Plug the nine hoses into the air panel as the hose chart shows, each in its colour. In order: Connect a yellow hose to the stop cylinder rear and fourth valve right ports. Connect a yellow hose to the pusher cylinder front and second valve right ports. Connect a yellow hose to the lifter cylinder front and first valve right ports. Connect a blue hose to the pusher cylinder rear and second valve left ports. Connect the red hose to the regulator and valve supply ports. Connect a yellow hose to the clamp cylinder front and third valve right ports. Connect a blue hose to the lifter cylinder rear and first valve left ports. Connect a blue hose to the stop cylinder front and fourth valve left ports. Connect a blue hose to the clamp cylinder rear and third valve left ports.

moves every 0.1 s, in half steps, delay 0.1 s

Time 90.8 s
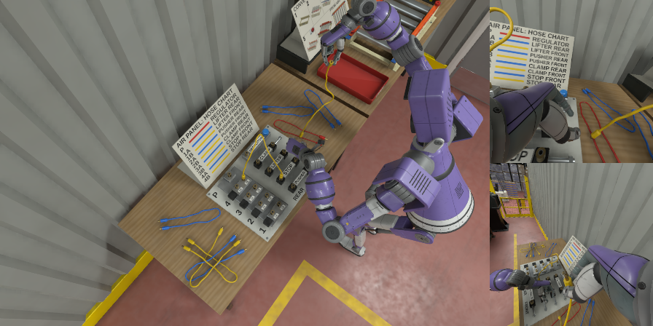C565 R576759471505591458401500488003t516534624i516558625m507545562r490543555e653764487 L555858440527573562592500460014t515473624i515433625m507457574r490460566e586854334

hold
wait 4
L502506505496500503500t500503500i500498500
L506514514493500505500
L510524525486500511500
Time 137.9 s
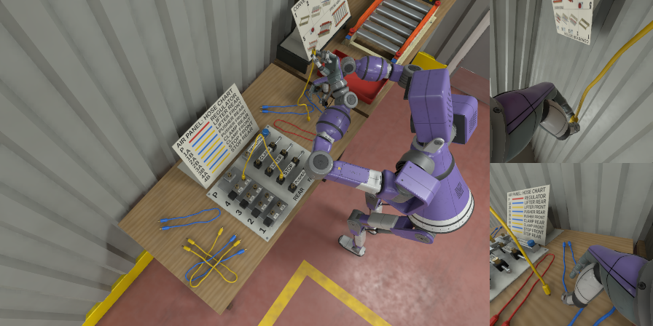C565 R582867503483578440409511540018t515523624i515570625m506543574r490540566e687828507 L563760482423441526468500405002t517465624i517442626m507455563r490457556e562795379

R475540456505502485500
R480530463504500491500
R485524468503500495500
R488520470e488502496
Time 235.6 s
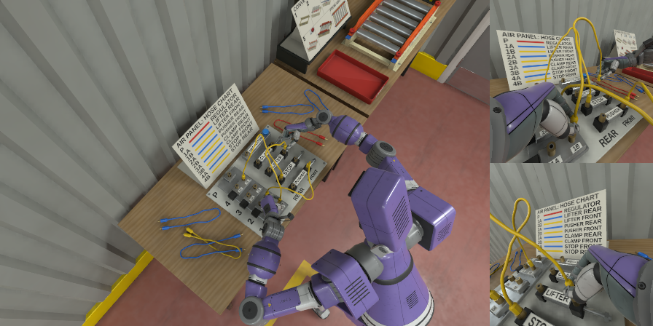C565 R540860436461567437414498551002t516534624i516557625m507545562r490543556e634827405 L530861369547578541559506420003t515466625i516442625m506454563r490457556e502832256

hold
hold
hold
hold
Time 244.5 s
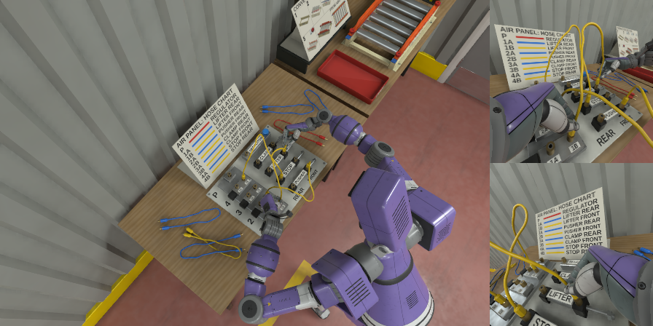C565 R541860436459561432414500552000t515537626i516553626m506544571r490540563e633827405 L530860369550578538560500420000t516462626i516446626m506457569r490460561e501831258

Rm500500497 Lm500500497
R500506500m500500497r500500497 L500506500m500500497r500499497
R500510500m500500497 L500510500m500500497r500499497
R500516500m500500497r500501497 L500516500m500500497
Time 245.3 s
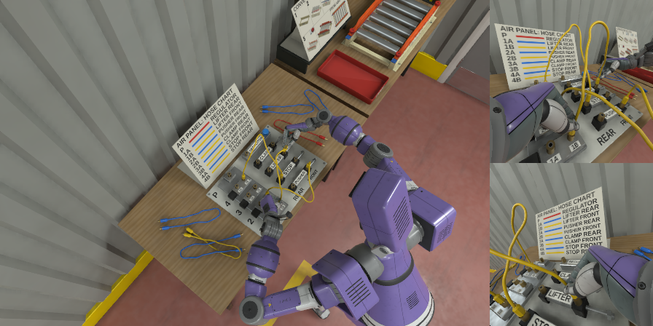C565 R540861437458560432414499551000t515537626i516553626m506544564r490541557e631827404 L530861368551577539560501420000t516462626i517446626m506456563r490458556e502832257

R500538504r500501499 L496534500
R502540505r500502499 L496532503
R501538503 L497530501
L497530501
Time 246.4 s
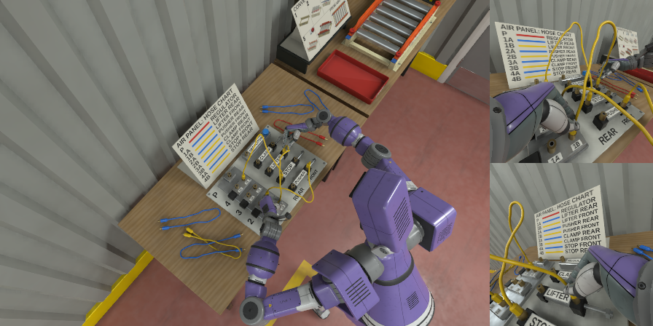C565 R541863437458560432414499552000t516536625i516553626m506544565r490543558e629828404 L529863368551577539559502420000t517462625i518446626m506456565r490457557e502832257

R502504501t498488500i498516499 L497500501t496514501i497486499m500500503r500502506
R501488503i499509499m500500502 L496486498t497509500m500500502r500500503
R504476506500500500500t500498500i500500499 L493478492t499502500i499498500m500500502
R507472512i500498501 L484474483t500499500i500502500m500500502
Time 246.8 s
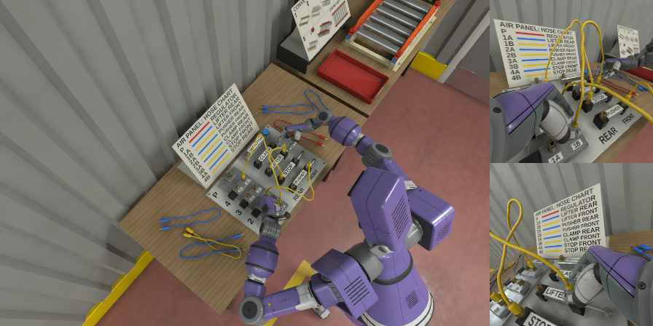C565 R541863438459560432414500552016t515525624i515569625m506543574r490541566e630828404 L529863368551577538559500420016t515475624i515431625m507457571r490460565e502832256

R512466517t500502501i500497501 L474466476m500500502
R514454516 L474454467m500500502
R515440510t500501500 L478440458i500501500
R514424503 L485424450
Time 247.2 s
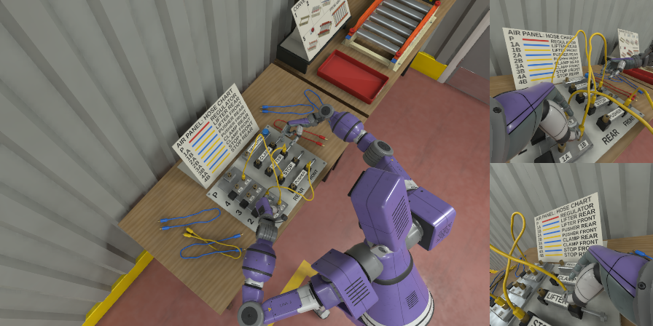C565 R543856440459560432414500552014t515526625i515568626m506544574r490541566e631824406 L525855363551577538560500420014t515474624i515432625m507457573r490460566e501823251

R513412495e537464516 L491412446
R512406493e533460514 L496404454497502501500
R514404494e528458511 L499402466495506506500
R514400494500500500500e523456512 L501398485491508513500
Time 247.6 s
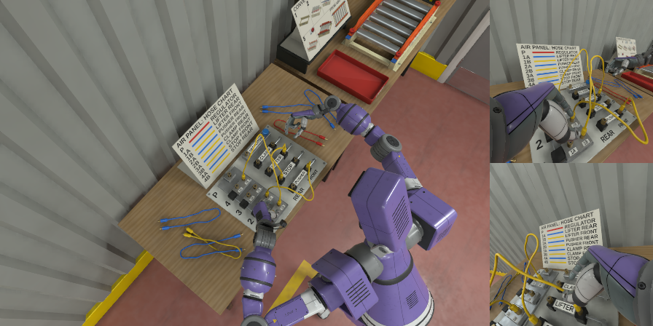C565 R546838440459560432414500552013t515527624i515567626m506544574r490541566e638817409 L522838353551577538560500420014t515474624i515433625m507457574r490460566e502806240

R512396495 L501394498487512518500e473530560
R512394495503502499500 L502392510486514520500e460538608
R512396495504502497500 L503396517484516523500e459520638
R517406493 L505404522485516526500e466496641
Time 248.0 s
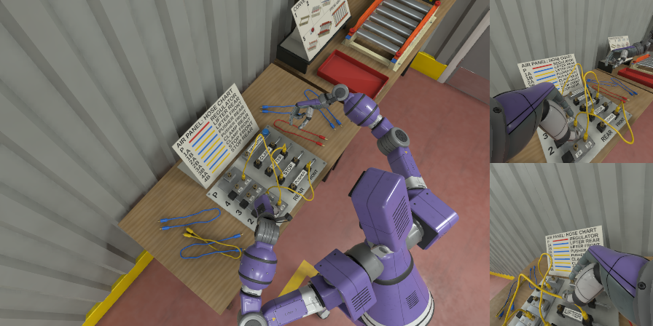C565 R548816439458561433415500552013t515527624i515567626m506544574r490541566e642807411 L522816351544586528554501416014t515474624i515433625m507457574r490460566e498808250

R522422491503500499500 L506418528484516528500e478470634
R528448489504500497500 L507444535485516530500e491458614
R531468486 L507466539484516532500e499460598
R534486486503500499500 L506484541486516533500e505464580
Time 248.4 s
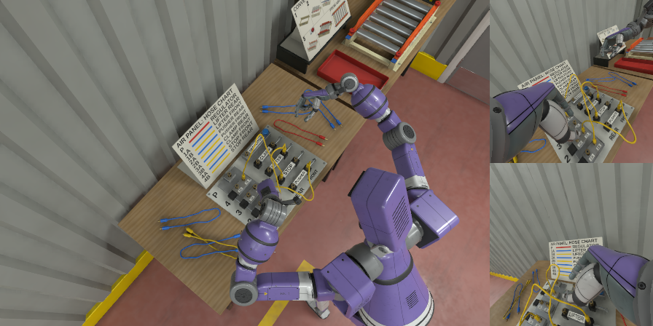C565 R553800437459564435415500553013t515527624i515567626m506544574r490541566e645799411 L522799356528595514543501410014t515474624i515433625m507457574r490460566e493804277

R537494485504500497500 L507494544487518531500e507462559
R539496484504502497500 L507496544489518532500e510452547
R539498484 L507496544490516533500e511454541
R539498484503500499500 L507498544492516534500e513462542
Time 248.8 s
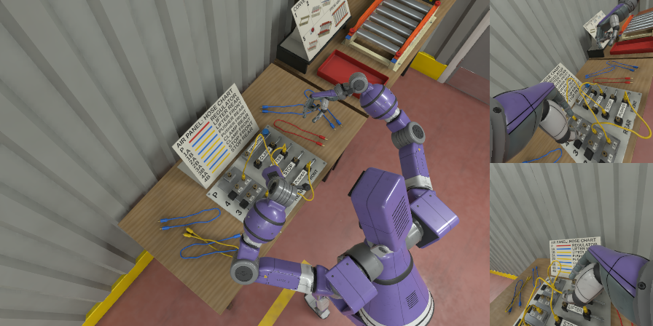C565 R560797434459566437416500554013t515527624i515567626m506544574r490541566e654799411 L523797364506600502531500405014t515474624i515433625m507457574r490460566e494795291

R537498485504500497500 L506500543493516532500e515472546
R537498483504500497500 L506500543492518534500e516478548
R537496483504500497500 L506498541495516533500e517480542
R537498483 L508498542497516534500
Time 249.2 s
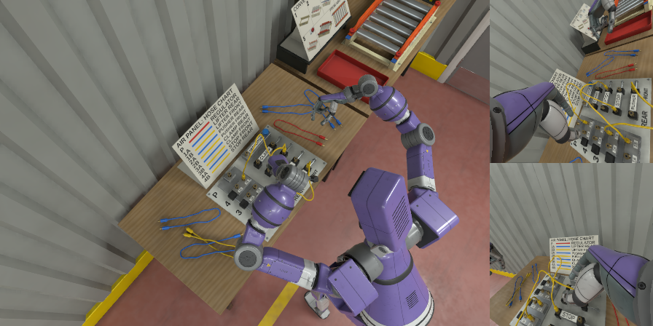C565 R569797430460568439416500554013t515527624i515567626m506544574r490541566e663800410 L523797373481598496519500402014t515474624i515433625m507457574r490460566e497788300

R537496483504502497500 L508500542497518534500
R537498485 L507500539497518534500
R538496485504500497500 L506500538498516535500
R538498485504500497500 L506500538501516534500
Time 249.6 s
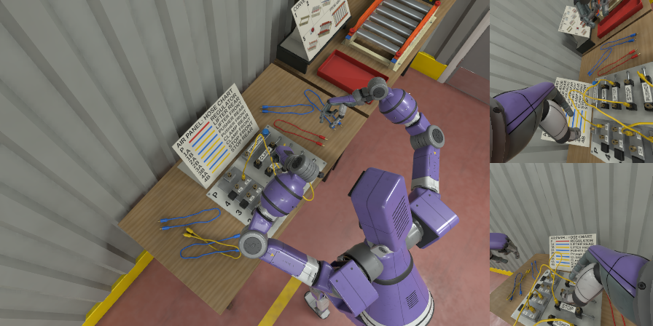C565 R577796427460570441417499556013t515527624i515567626m506544574r490541566e672800408 L524796382457590497507500400014t515474624i515433625m507457574r490460566e501785309

R537496483 L506500538501516534500
R535498484502500496500 L506502537500516531500
R531498486502500496500 L506502534501514530500
R522498491 L502502523501510521500
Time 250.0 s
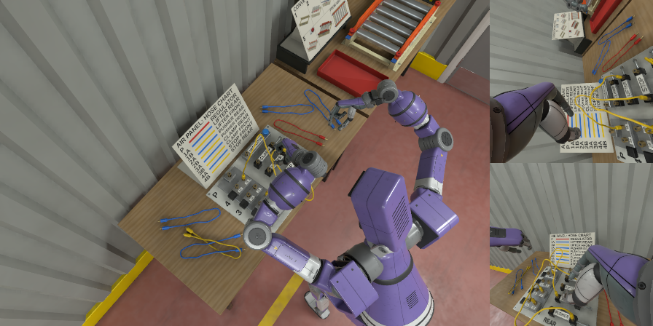C565 R585796423461572443417500556013t515527624i515567626m506544574r490541566e679800405 L524796390437577503495500400014t515474624i515433625m507457574r490460566e505783314

R514500494501500498500 L501500516502508514500
R506500496 L501500507
hold
L500500500
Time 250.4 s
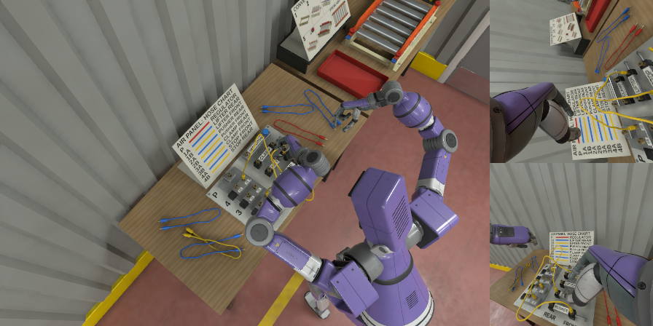C565 R588796422462573443417500556013t515527624i515567626m506544574r490541566e682800404 L524795394428569508490500401014t515474624i515433625m507457574r490460566e506783316

hold
hold
B500502501
B501505502
B502509503
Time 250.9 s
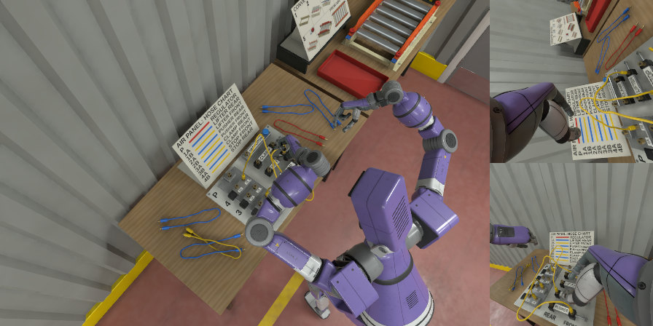C565 R588796422462573443417500556013t515527624i515567626m506544574r490541566e682800404 L524795394429570508490500401014t515474624i515433625m507457574r490460566e506783316

B502512505
B503516507
B504519508
B504522509
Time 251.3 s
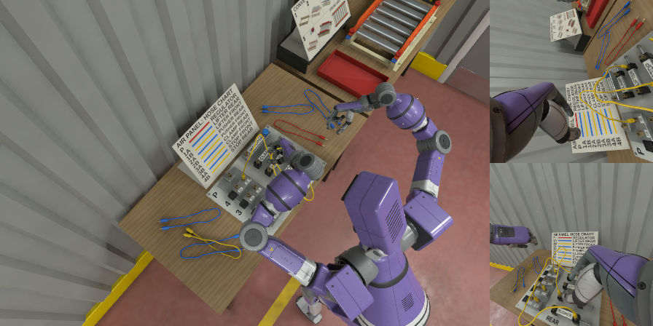C565 R580796419463573442416500554013t515527624i515567626m506544574r490541566e676800403 L517795390428570506491500400014t515474624i515433625m507457574r490460566e501783312

B504525510
B505528511
B506530512
B506532513
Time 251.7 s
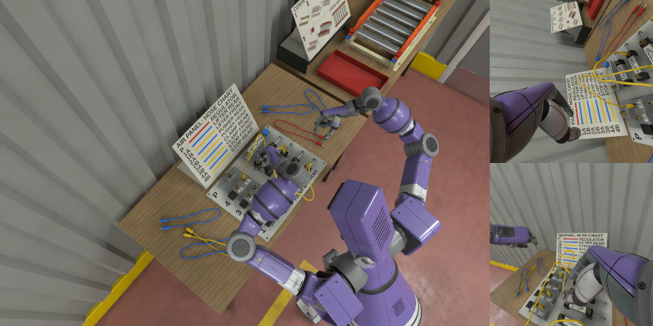C565 R566796413465573441415500552013t515527624i515567626m506544574r490541566e663800400 L504795382428570504494500400014t515474624i515433625m507457574r490460566e491783304

B506535514
B506536514
B507538515
B507539516
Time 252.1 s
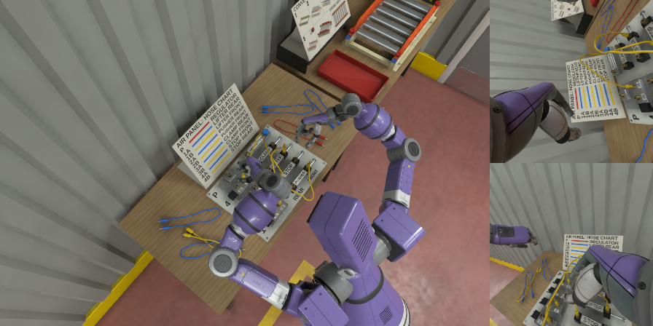C565 R548796404467573440412500548013t515527624i515567626m506544574r490541566e645800395 L487795370428570501498500400014t515474624i515433625m507457574r490460566e477783292

B507540517
B507540516
B507541516
B507540516
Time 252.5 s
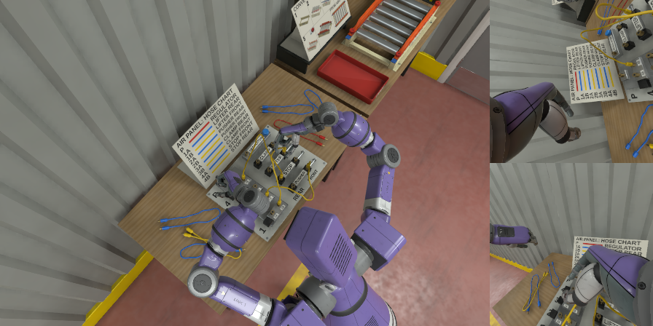C565 R527796393470573439410500544013t515527624i515567626m506544574r490541566e625800389 L468795356428570498503500400014t515474624i515433625m507457574r490460566e462783278

B507540516
B507539516
B507537515
B507535515
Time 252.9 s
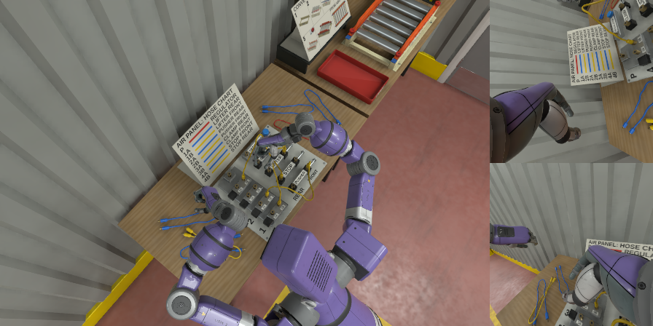C565 R507796380473573437408500540013t515527624i515567626m506544574r490541566e605800381 L450796341429570495508500400014t515474624i515433625m507457574r490460566e447783263

B506534514
B505532513
B505529511
B505527511
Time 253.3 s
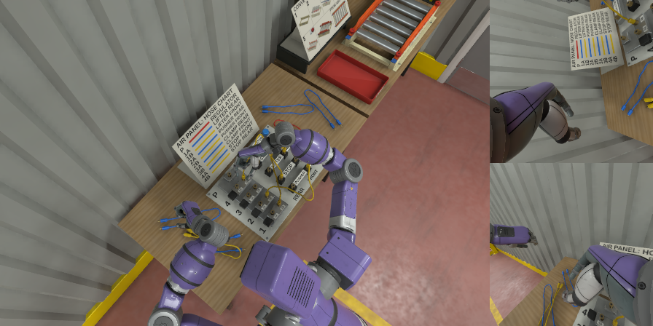C565 R490796369476573436407500536013t515527624i515567626m506544574r490541566e588800374 L435796328429570492512500401014t515474624i515433625m507457574r490460566e435783249

B505525510
B504522509
B503518507
B503514506
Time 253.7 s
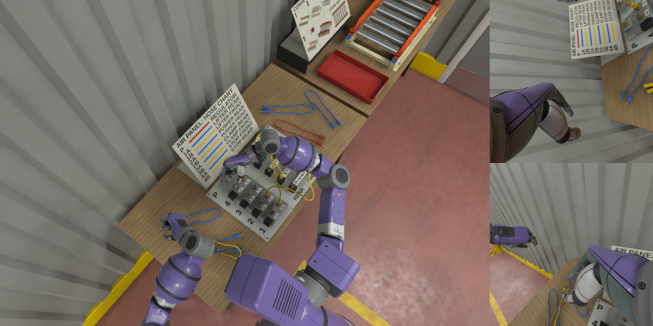C565 R479796361477573436406501534013t515527624i515567626m506544574r490541566e576800368 L424796318429570490515500401014t515474624i515433625m507457574r490460566e427783239

B502511505
B502508503
hold
hold
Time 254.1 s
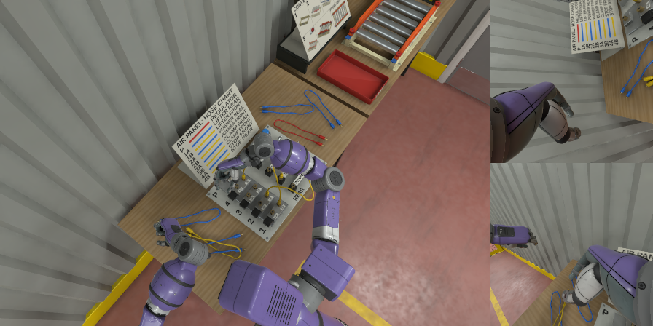C565 R474796358478573435405500532013t515527624i515567626m506544574r490541566e570800365 L420796314429570489516500401014t515474624i515433625m507457574r490460566e423783234

hold
L498510508
L492526512
L487548522
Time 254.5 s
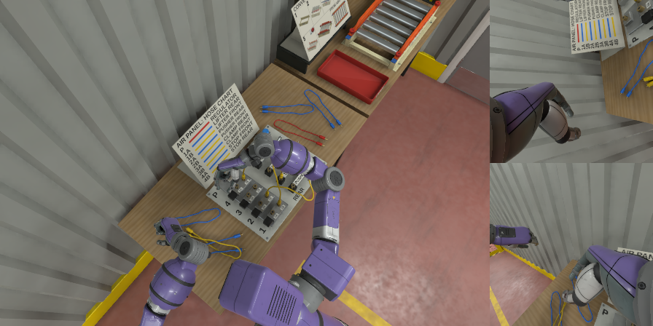C565 R475796358478573435405500532013t515527624i515567626m506544574r490541566e570800365 L420797316429570489516500401014t515474624i515433625m507457574r490460566e423783235

L483564534
L480574541
L476582544
L475588546500500500500e504540524
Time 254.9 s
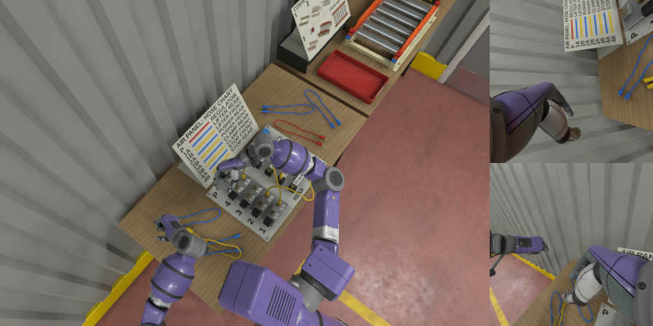C565 R475796358478573435405500532013t515527624i515567626m506544574r490541566e570800365 L416811323429570489516500401014t515474624i515433625m507457574r490460566e423790238

L475588546
R502498501 L476586544
R503498499 L475588546
L475588546
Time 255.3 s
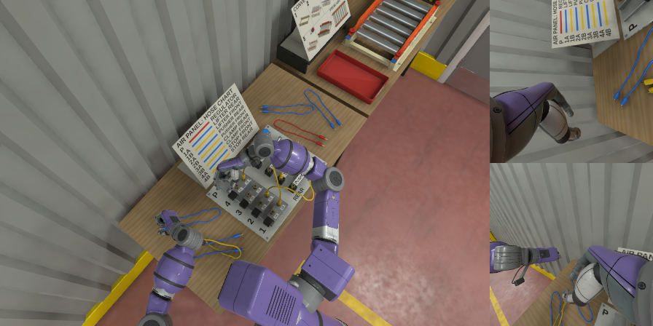C565 R475795358478573435405500532013t515527624i515567626m506544574r490541566e570800365 L411829332429570488516500401014t515474624i515433625m507457574r490460566e424799243

L477588547
L478588545e520540532
L478588540e522538533
L481592533501500503500e522544527
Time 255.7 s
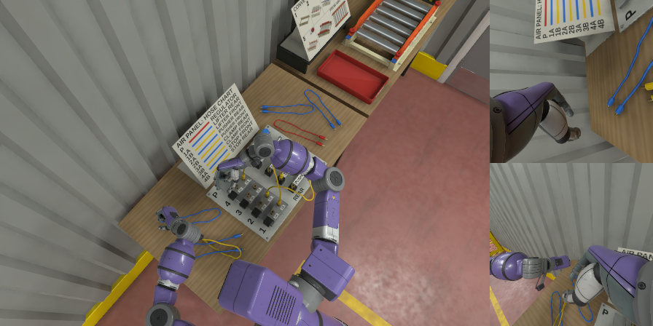C565 R475795358478573435405500532013t515527624i515567626m506544574r490541566e570800365 L406847342429570488517500401014t515474624i515433625m507457574r490460566e427809250

L486596524e522548522
L493588514e518544513
L497580505e514540507
L500562500
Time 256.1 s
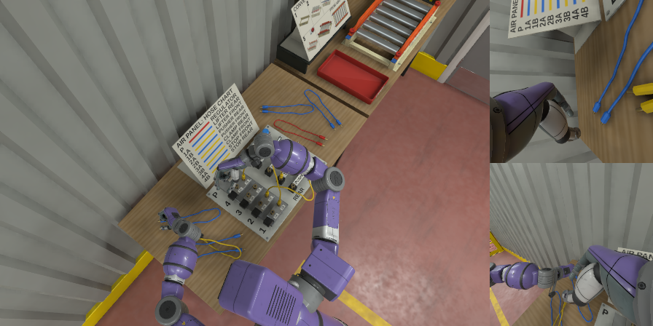C565 R475796358478573435405500532013t515527624i515567626m506544574r490541566e570800365 L404867346429569488517500401014t515474624i515433625m507457574r490460566e432818255

L500540500
L500518500
L500506500
hold
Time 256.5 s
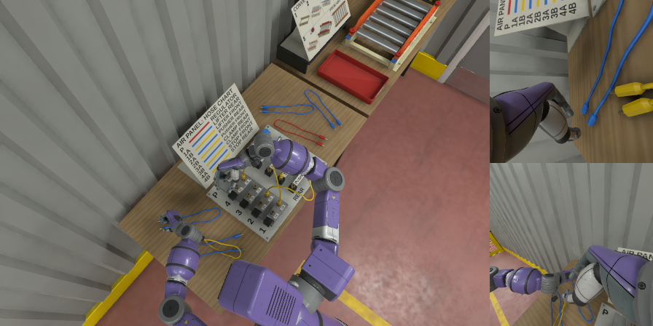C565 R475796358478573435405500532013t515527624i515567626m506544574r490541566e570800365 L404874346429569488517500401014t515474624i515433625m507457574r490460566e434823255

hold
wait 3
L500508500498500499500
L501516498
L499528497498500499500
